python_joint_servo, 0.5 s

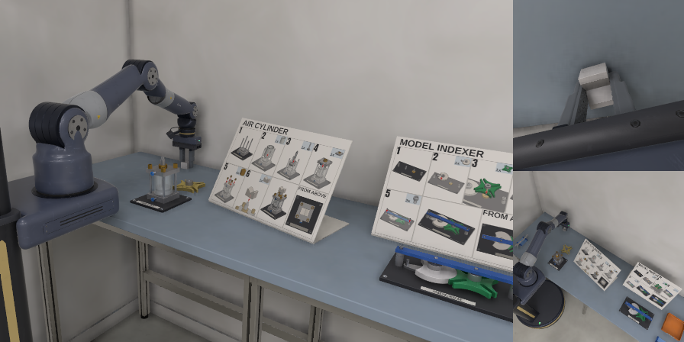R joints -10 78 34 0 68 3, 702 110 15, 0 0 -100, -12 99 0, 29. Torso joints 581. Base. Camera -620 -979 523, 83 47 -30, 51 -86 5
arm.servo_j([-0.167, 1.356, 0.599, 0.004, 1.186, 0.047])
arm.gripper.move(0.029)
torso.move(0.581)
base.move(0.000, 0.000, 0.000)

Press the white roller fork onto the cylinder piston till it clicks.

arm.servo_j([-0.166, 1.284, 0.633, 0.004, 1.225, 0.037])
arm.gripper.move(0.018)
